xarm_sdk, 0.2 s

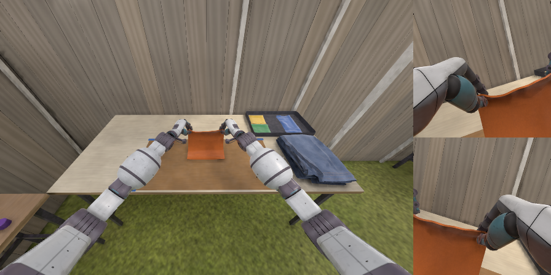R 852 -106 959, 54 39 -74, 81 0 59, 0, tips 20 48 153, 30 65 155, 6 64 153. L 851 115 959, 54 -39 -74, -81 -1 -59, 0, tips 21 -48 153, 30 -66 155, 6 -68 152. Base. Head 0 42. Camera 121 0 1549, 74 0 -67, 0 -100 0
right.set_servo_cartesian([852.4, -106.3, 959.0, 141.6, -18.4, 104.3])
right.set_gripper_position(0)
right.move_thumb(20.2, 48.0, 153.3)
right.move_index(29.5, 65.2, 155.5)
right.move_middle(5.7, 64.5, 153.0)
left.set_servo_cartesian([851.1, 114.9, 959.3, -141.8, -18.5, -103.5])
left.set_gripper_position(0)
left.move_thumb(20.7, -47.9, 153.4)
left.move_index(30.3, -66.3, 155.2)
left.move_middle(5.7, -68.3, 152.2)
base.move(0.0, 0.0, 0.0)
head.move(-0.1, 42.0)

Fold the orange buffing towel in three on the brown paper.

right.set_servo_cartesian([863.4, -106.1, 943.9, 141.5, -18.3, 104.3])
right.move_thumb(22.5, 63.4, 148.1)
right.move_index(28.8, 52.2, 150.4)
right.move_middle(6.0, 62.6, 152.4)
left.set_servo_cartesian([861.9, 114.7, 944.0, -141.7, -18.5, -103.5])
left.set_gripper_position(3)
left.move_thumb(23.3, -62.7, 148.2)
left.move_index(29.4, -55.3, 151.2)
left.move_middle(5.7, -68.1, 152.1)
head.move(-0.1, 41.9)
